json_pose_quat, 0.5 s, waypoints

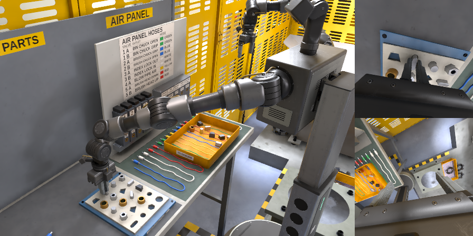R 565 -386 366, 0 0 -100, 0 -100 0, 110. L 472 724 42, 0 0 -100, 18 -98 0, 12. Base. Camera -390 1188 936, 60 -62 -50, -71 -70 2
{"right": {"position": [0.565, -0.386, 0.366], "rotation": [0.000, 1.000, 0.000, 0.000], "gripper": 0.110}, "left": {"position": [0.472, 0.724, 0.042], "rotation": [0.001, 0.996, 0.091, -0.002], "gripper": 0.012}, "base": [0.000, 0.000, 0.000]}

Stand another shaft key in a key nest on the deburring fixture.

{"right": {"position": [0.564, -0.386, 0.366]}, "left": {"position": [0.473, 0.724, 0.038], "rotation": [0.002, 0.996, 0.091, 0.000], "gripper": 0.027}}
